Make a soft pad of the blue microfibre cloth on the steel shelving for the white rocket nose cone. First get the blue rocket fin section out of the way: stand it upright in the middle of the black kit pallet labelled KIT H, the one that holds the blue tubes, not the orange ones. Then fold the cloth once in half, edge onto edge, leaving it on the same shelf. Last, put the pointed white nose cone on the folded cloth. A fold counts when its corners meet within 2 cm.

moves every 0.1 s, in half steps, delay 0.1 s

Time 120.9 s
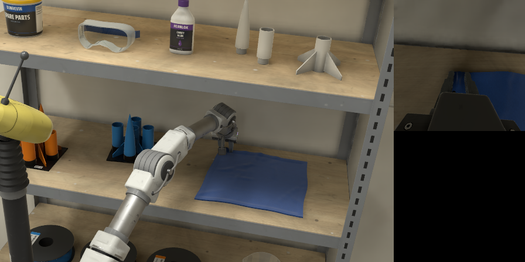C528 R540729652513581558598500478017e483683545

R502508500498500500492
R500508500498500500494
R500510500
hold
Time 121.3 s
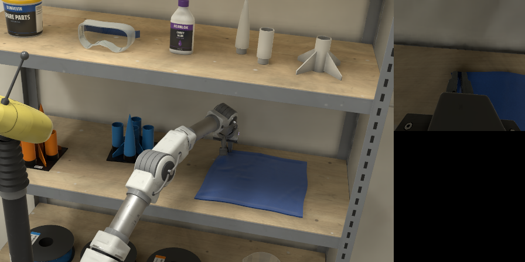C528 R540729652513580558598499478008e483683545

R500510500498500501500
hold
hold
R497492489502500500500
R492472475504500499500
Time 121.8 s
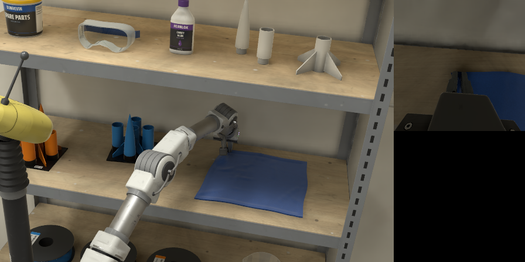C528 R540729652513580558598500478008e483683545

R487448460509500498500
R484432449513498497500
R483424436515498496500
R482422430515500496500
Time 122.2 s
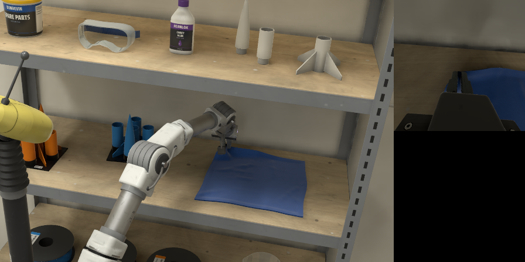C528 R538720644514576563598500478007e479670535

R478424429515500497500
R477426426517498498500
R474434420515498497500
R474446413513500497500
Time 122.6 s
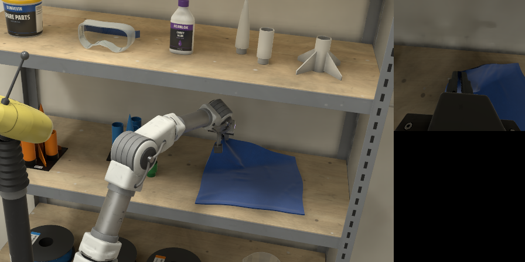C528 R534703629515568572598500479007e471655516

R473476409
R473508409498498500500
R473538409491498502500
R474558413487500503500
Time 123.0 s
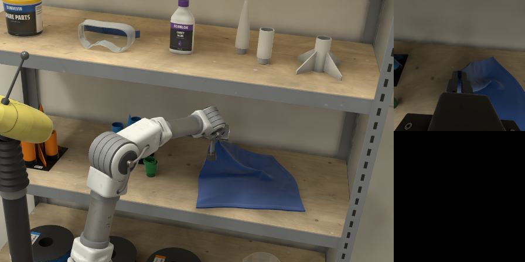C528 R528698610516563576598500479007e462647497

R473572424487500503500
R477574433489500503500
R482570440
R484560447
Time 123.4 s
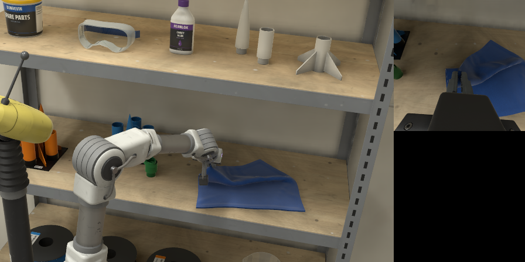C528 R522712593515569571598500479007e456644488

R488546458
R491530471
R494516484
hold
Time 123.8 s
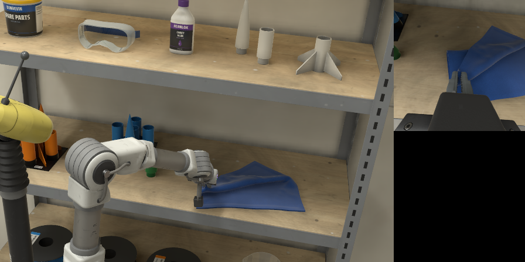C528 R520722584515570570598500479007e453644484

hold
hold
R499508487
R497518477
R500518475
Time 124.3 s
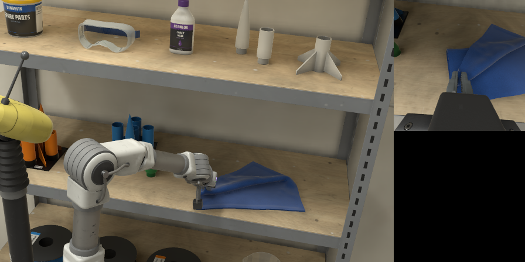C528 R519723583515570570598500479007e453644484

R501514480
R501508488
hold
hold
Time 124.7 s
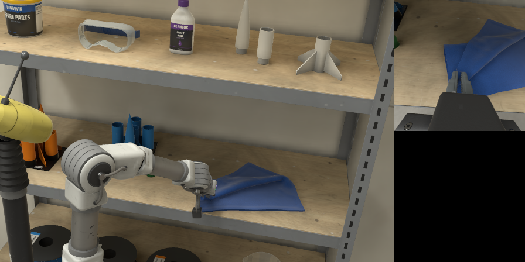C528 R519726578515570570598500479007e452644482

hold
R500500500500498500529
hold
hold
hold
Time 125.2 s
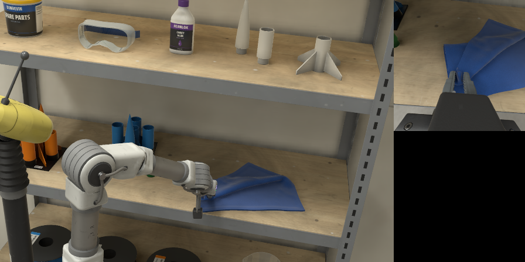C528 R519726578514570570598500480024e452644483

hold
hold
R500482498
R506464501500498500500
R522460520500490500500
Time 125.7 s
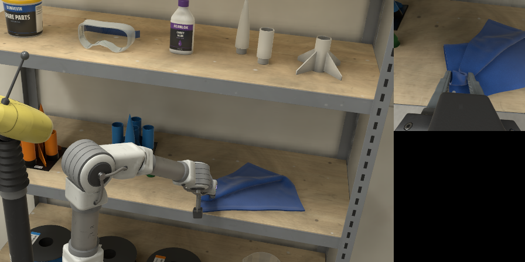C528 R519725578514570570598500480036e452644482

R539468542500482500500
R553484562502476500500
R559498572502474500500
R563506573502474500500
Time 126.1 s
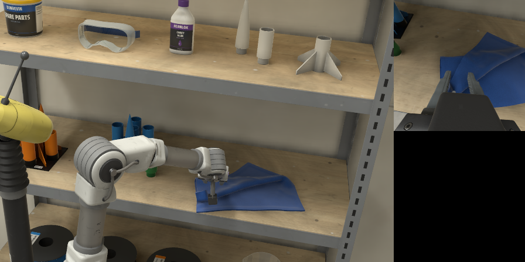C528 R526718586506570571600500492036e460645490

R562506575504472499500e585542582
R560506574504472499500
R559508578502472499500
R562506575504472501500
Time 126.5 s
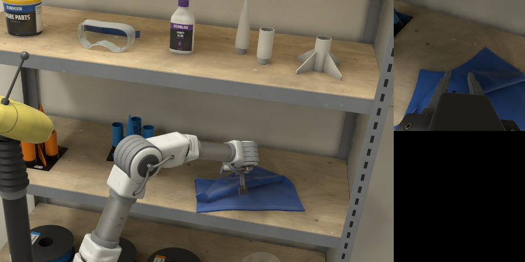C528 R539719602491569572599500512036e478654508

R561506572504472501500
R554504565504476499500
R548502557504480499500
R537500544504486499500
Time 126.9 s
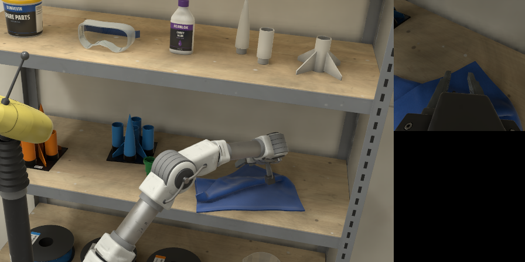C528 R551721617476568569595500532036e498672522

R523500530502490499500
R510496517
hold
hold
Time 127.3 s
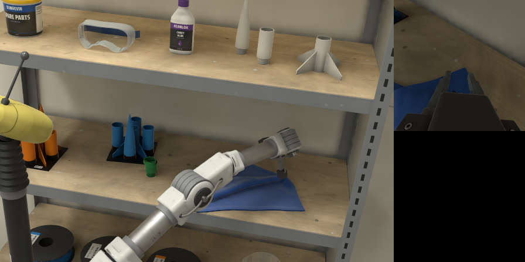C528 R557721624471568568592500540036e508689529

hold
R497514505498502500500
R493528511496504499500
R494534509496502499500
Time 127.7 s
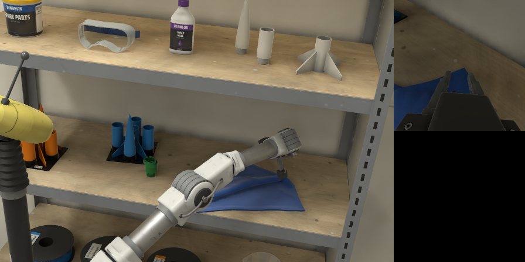C528 R557722624471568568592499539036e508688529

R498526501
R498516500498500500500
hold
hold
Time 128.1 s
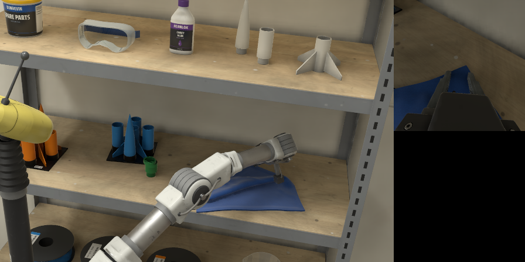C528 R556728625472569567592500538036e506687530

hold
R500502500
R500504500500502500500
R500506500
R500506500
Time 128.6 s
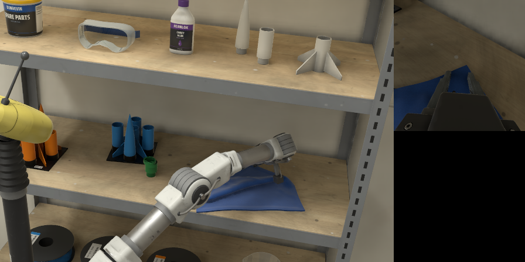C528 R555728625473569567593500538036e506687530

R496508499500500500490
R485508494500500500490
R481508493500500500490
R488508497498500500490
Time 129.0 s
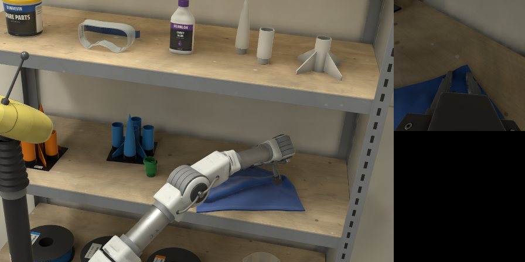C528 R554729625473569567593500538026e505684529

R494508499498500500490
R498508500498500500492
R500508500498498501492
hold
